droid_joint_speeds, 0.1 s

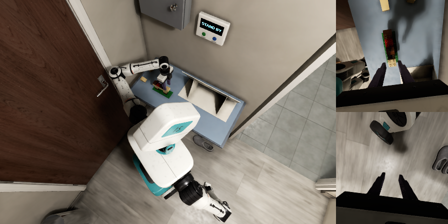R joints 25 42 -107 65 -146 23 -49, 190 -340 440, 0 0 -100, 87 50 0, 50. L joints 69 87 -61 115 95 -96 -39, 361 414 987, 2 -5 -100, 93 38 0, 44. Torso joints 381. Base. Camera -14 -182 2128, 21 34 -92, 82 -57 -2

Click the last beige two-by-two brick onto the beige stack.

[0.00, 0.00, 0.00, 0.00, 0.00, 0.00, 0.00, 0.61, 0.01, -0.01, 0.02, -0.14, 0.00, -0.04, -0.17, 0.66, 0.000, 0.000, 0.000, 0.00]
